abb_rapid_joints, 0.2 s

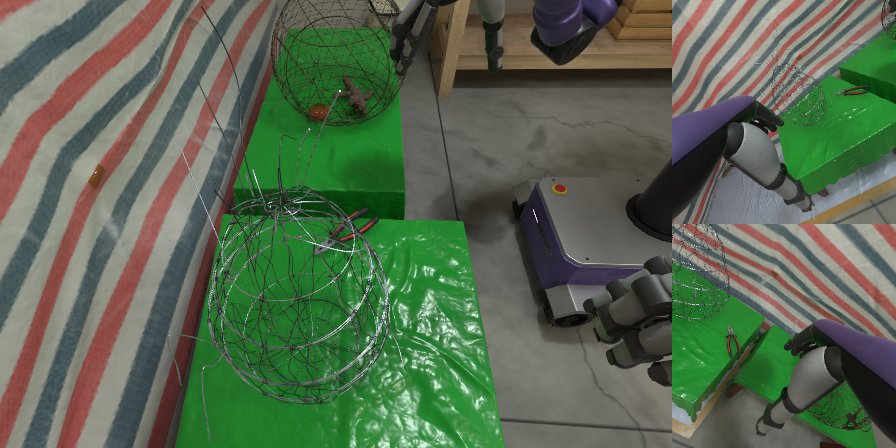R joints 53 -13 -34 105 -9 -116 32, 763 36 353, 0 0 -100, 100 0 0, 168, tips 26 -18 216, 37 182 218, 7 183 219, -22 184 213, -49 181 180. L joints -12 55 45 138 60 -81 20, 563 628 359, 16 1 -99, -99 0 -16, 168, tips 26 19 216, 37 -182 218, 7 -183 219, -22 -184 213, -49 -181 180. Torso joints 251. Camera 926 836 762, 8 -64 -77, -100 -7 -5
T_ROB_R: MoveAbsJ [53.3,-13.1,-34.2,104.9,-8.6,-116.3,31.8], vmax, fine, tool0;
T_ROB_R: g_MoveTo 168.0;
T_ROB_R: Set_thumb [26.1,-18.5,216.2];
T_ROB_R: Set_index [36.9,182.3,218.3];
T_ROB_R: Set_middle [6.9,183.1,219.3];
T_ROB_R: Set_ring [-21.9,183.8,212.8];
T_ROB_R: Set_little [-49.1,180.7,180.0];
T_ROB_L: MoveAbsJ [-11.8,54.7,44.5,138.4,60.2,-81.2,20.1], vmax, fine, tool0;
T_ROB_L: g_MoveTo 168.0;
T_ROB_L: Set_thumb [26.2,18.5,216.2];
T_ROB_L: Set_index [36.9,-182.4,218.3];
T_ROB_L: Set_middle [7.0,-183.0,219.2];
T_ROB_L: Set_ring [-21.9,-183.9,212.8];
T_ROB_L: Set_little [-49.1,-180.8,180.0];
Set_torso [250.8];

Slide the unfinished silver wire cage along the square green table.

T_ROB_R: MoveAbsJ [53.4,-13.1,-34.2,104.8,-8.6,-116.3,31.8], vmax, fine, tool0;
T_ROB_L: MoveAbsJ [-10.1,52.7,40.7,138.5,55.1,-74.4,20.0], vmax, fine, tool0;
T_ROB_L: Set_middle [7.0,-182.9,219.3];
